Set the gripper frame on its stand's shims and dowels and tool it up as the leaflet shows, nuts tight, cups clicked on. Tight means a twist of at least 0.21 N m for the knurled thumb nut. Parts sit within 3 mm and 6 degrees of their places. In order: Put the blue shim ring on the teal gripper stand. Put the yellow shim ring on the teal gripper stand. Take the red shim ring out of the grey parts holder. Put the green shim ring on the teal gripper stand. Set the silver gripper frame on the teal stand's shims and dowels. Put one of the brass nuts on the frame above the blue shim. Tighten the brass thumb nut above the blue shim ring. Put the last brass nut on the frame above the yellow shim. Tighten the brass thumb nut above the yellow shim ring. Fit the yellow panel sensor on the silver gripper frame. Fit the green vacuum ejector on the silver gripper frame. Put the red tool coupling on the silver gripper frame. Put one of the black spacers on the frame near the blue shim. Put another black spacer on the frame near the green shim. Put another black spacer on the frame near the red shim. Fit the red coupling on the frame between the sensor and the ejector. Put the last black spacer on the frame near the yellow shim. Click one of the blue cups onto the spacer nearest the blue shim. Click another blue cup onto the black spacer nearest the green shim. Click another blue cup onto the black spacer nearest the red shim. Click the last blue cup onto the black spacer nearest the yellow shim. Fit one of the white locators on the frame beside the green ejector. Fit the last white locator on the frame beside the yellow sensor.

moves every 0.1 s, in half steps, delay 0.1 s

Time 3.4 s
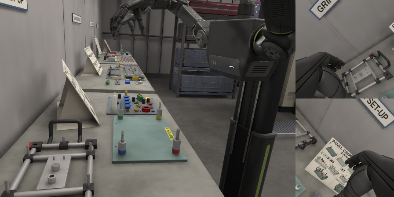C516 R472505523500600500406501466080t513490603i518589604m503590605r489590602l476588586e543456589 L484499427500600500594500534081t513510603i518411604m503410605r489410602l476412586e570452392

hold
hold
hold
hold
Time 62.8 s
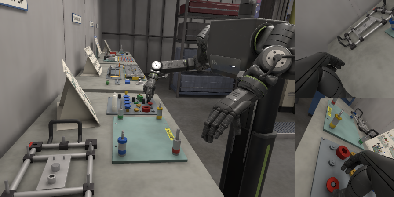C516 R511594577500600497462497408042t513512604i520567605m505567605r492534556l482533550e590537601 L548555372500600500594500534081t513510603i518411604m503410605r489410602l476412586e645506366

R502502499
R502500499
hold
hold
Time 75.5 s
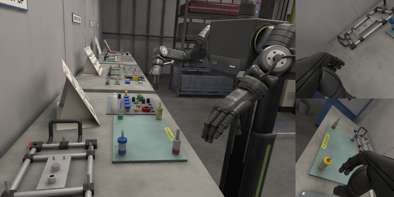C516 R516565538500600497474497404036t512515605i521562607m506565606r492534555l482533550e579531605 L548555372500600500594500534081t513510603i518411604m503410605r489410602l476412586e645507366

R478422563502542499500i499503499e526482508
R491434582500544500500e547486502
R507446591502544499500e568482501
R530460595502544499500e592488490
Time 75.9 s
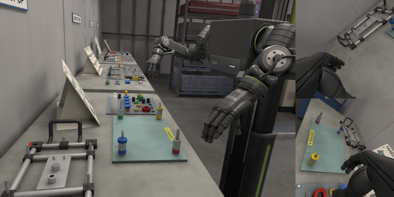C516 R513552549499600498451498413043t512511604i520567605m505568606r492534555l482533550e583529605 L548555372500600500594500534081t513510603i518411604m503410605r489410602l476412586e645507366

R547470596502544499500e605496477
R561482593502544499500
R571492585502544499500e619500453
R576500577503544497500e620488449
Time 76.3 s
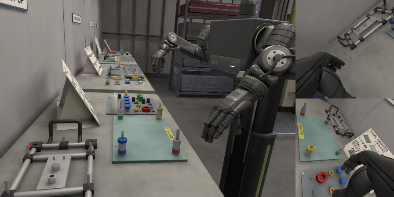C516 R521547565499600498430498429043t512511604i520567605m505568606r492534555l482533550e600529602 L549555372500600500594500534081t513510603i518411604m503410605r489410602l476412586e645506366

R575506567503540497500e616484444
R566514555503534497500e596492442
R553520542502528499500
R535520528502520499500
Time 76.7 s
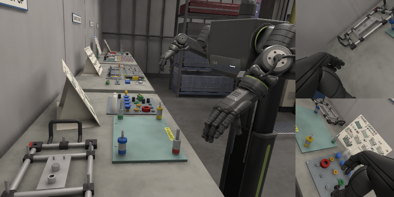C516 R533549576499600500415499447043t512511604i520567605m505568606r492534555l482533550e620528592 L549555372500600500594500534081t513510603i518411604m503410605r489410602l476412586e645506366

R520518514499514498500
R508512506
hold
hold
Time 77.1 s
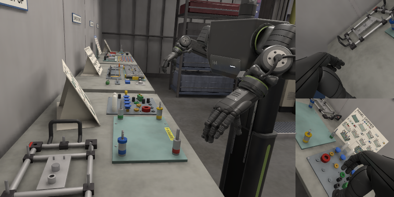C516 R537551578500600499411500454043t512511604i520567605m505568606r492534555l482533550e626529586 L549555372500600500594500534081t513510603i518411604m503410605r489410602l476412586e645507366

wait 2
Rt500497501i499504501m500496498
Rt500491501i497511501m499482489
Rt500484500i495517500m499471474
Rt501482498i495517497m500475466
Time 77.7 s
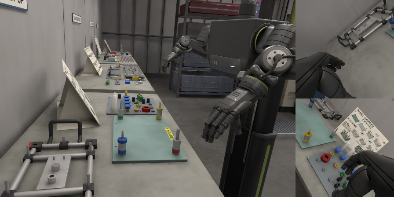C516 R537552578500600500411500454047t512506605i518575607m504556599r492534555l482533550e626529586 L549555372500600500594500534081t513510603i518411604m503410605r489410602l476412586e645507366

Ri496511497m501486472
Rm500496484
Rt500497499m501498493
Rm500500495
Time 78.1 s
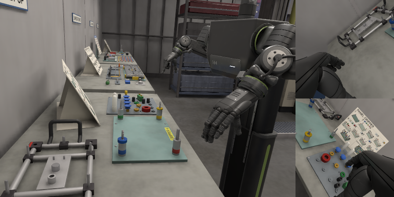C516 R537551578500600500411500454058t513491603i513587605m505536567r492534555l482533550e626529586 L549555372500600500594500534081t513510603i518411604m503410605r489410602l476412586e645507366

hold
Rm500501498
hold
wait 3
R496492501501498502500t500506502i500498501
